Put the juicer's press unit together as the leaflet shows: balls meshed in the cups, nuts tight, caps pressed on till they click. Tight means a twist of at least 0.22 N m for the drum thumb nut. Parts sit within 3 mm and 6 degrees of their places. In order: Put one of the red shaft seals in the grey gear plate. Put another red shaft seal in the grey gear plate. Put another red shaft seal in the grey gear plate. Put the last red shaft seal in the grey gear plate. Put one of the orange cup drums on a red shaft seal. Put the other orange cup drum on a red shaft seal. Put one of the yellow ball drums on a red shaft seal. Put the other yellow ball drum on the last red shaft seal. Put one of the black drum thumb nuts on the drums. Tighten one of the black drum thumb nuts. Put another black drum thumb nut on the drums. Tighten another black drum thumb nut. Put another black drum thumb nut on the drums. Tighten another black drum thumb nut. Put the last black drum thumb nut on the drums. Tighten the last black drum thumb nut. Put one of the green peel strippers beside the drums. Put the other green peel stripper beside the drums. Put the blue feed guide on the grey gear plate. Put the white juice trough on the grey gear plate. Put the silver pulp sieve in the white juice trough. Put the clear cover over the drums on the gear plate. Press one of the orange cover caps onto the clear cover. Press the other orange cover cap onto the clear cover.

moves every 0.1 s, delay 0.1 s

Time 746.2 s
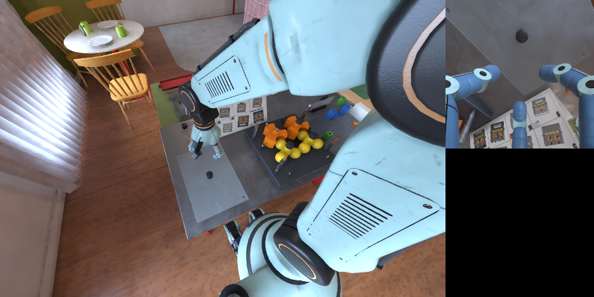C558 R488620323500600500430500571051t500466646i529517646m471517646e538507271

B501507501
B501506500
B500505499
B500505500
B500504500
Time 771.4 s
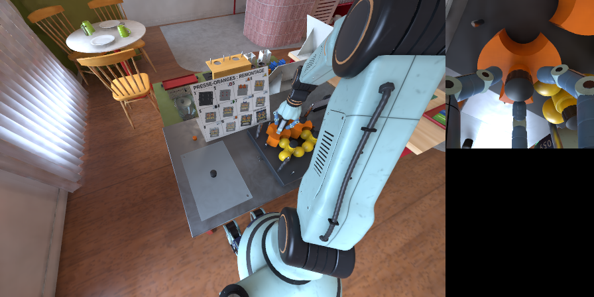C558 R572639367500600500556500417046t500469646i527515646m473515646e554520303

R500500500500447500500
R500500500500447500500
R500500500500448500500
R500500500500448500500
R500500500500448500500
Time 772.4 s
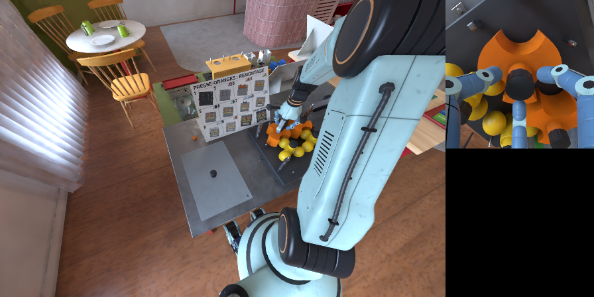C558 R573639367500600500553500585046t500469646i527515646m473515646e554520303

R499500500500448500500
R500500500500448500500
R500500500500447500500
R500500500500448500500
R500500500500448500500
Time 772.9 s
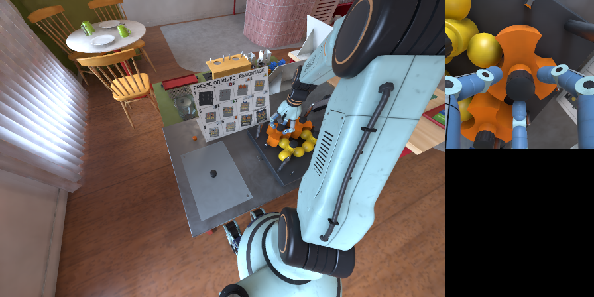C558 R572639367500600500457500590046t500469646i527515646m473515646e554520303

R500500500500448500500
R500500500500448500500
R500500500500448500500
R500500500500447500500
R500500500500448500500
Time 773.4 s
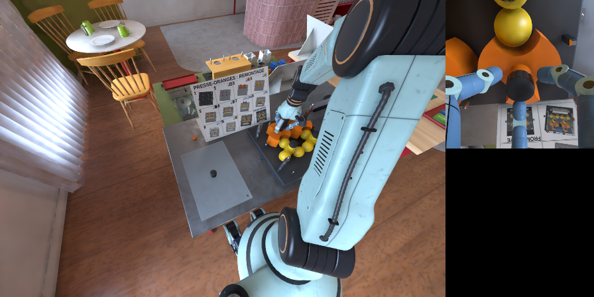C558 R572639367500600500401500513046t500469646i527515646m473515646e554520303

R500500500500448500500
R500500500500451500500
R500500500500458500500
R500501500500465500500
R500501500500474500500
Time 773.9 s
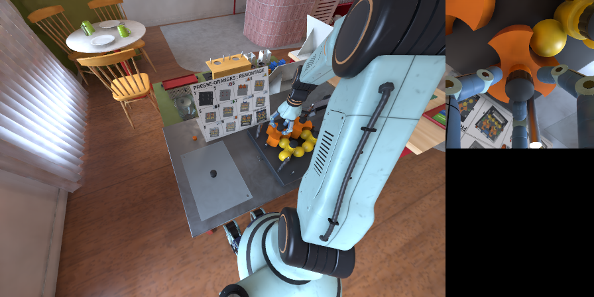C558 R572639367500600500428500431046t500469646i527515646m473515646e554520303

R500500500500485500500
hold
hold
Rt500502500i499499500m501500500
Rt500505500i497498500m504498500
Rt500504499i496498499m505498499
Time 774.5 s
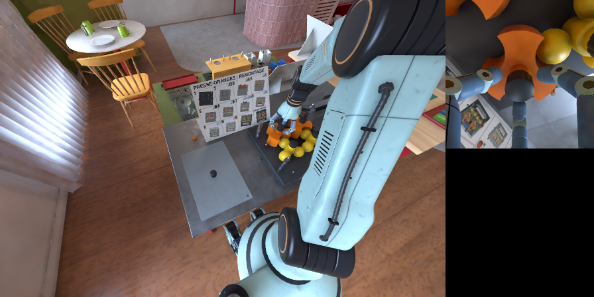C558 R573639367500600500442500419045t500470646i526515646m473515646e554520303

Rt500505500i497498500m503498500
Rt500504501i497498501m503498501
Rt500503501
Rt500503500i497498500m503498500
Ri498499499m502499499
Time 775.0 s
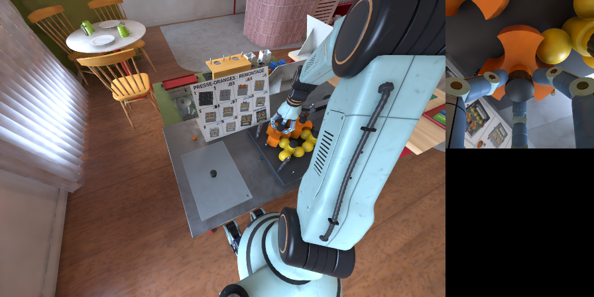C558 R573639367500600500442500419033t500476647i522513647m478512647e554520303

Rt500506498i494497498m506497498
Rt500508497i492496497m509495496
Rt500506498i495497498m506496498
Rt500506498i495497498m507496497
Ri494497498
hold
Ri494496497
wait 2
R500500500500502500500
R500500500500508500500
R500501500500515500500
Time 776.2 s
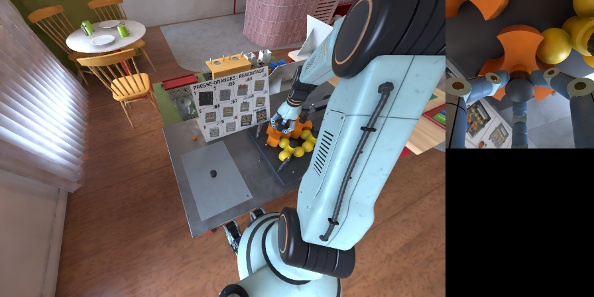C558 R573639367500600500440500420029t500478647i519511646m480512646e554521303

R500501500500523500500
R500501499500530500500
R500501500500535500500i494498498m505495498
R500501500500539500500
R500501500500541500500t500507497i492497497m507494497
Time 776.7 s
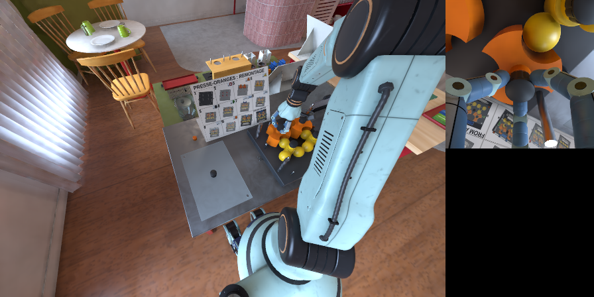C558 R573639367500600500408500462029t500478647i520511645m480512646e554521303

R500501500500541500500t500508497i491496497m508493496
R500501500500541500500i491495496m509493495
R500501500500541500500t500508497m509493496
R500501500500541500500
R500500500500540500500
